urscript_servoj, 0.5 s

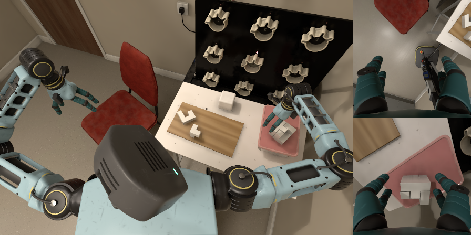R joints 71 88 -81 90 -90 79 -124, 412 -522 154, 1 1 -100, 59 -80 0, 92, tips 19 -54 131, 19 54 131, -19 55 131, -19 -54 131. L joints 110 66 -78 109 109 -115 138, 399 290 411, 0 0 -100, 0 -100 0, 112, tips 19 66 131, 19 -66 131, -19 -66 131, -19 66 131. Torso joints 713. Base. Camera -26 -112 1020, 49 5 -87, -4 -100 -8
servoj([1.2331, 1.5331, -1.4189, 1.5785, -1.5755, 1.3720, -2.1636]) # right
rq_move(46) # right
set_thumb([0.019, -0.054, 0.131]) # right
set_index([0.019, 0.054, 0.131]) # right
set_middle([-0.019, 0.055, 0.131]) # right
set_ring([-0.019, -0.054, 0.131]) # right
servoj([1.9248, 1.1514, -1.3668, 1.9029, 1.9058, -2.0114, 2.4139]) # left
rq_move(0) # left
set_thumb([0.019, 0.066, 0.131]) # left
set_index([0.019, -0.066, 0.131]) # left
set_middle([-0.019, -0.066, 0.131]) # left
set_ring([-0.019, 0.066, 0.131]) # left
set_torso([0.713])
set_base([0.000, 0.000, 0.0000])

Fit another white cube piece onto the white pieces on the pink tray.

servoj([1.2356, 1.4736, -1.3761, 1.8131, -1.6303, 1.4337, -1.4021]) # right
rq_move(45) # right
set_ring([-0.019, -0.053, 0.131]) # right
set_base([0.000, 0.000, 0.0003])
